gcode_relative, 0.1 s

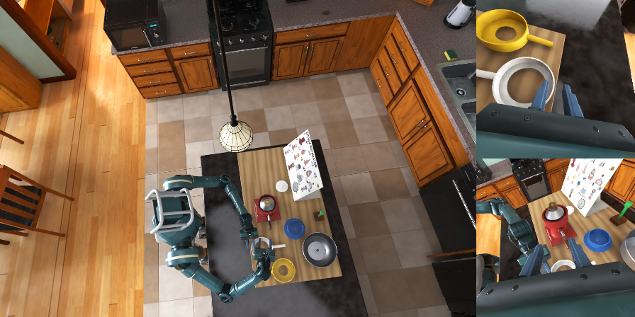R 521 -188 1245, 20 80 -56, 97 -25 -1, 49. L 435 -178 1028, 0 -70 -71, -100 1 -1, 28. Base. Camera 446 -385 2900, 0 41 -91, 99 -15 -7

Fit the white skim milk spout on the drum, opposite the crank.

T2 G91 G1 X-0.3 Y-3.8 Z-11.3
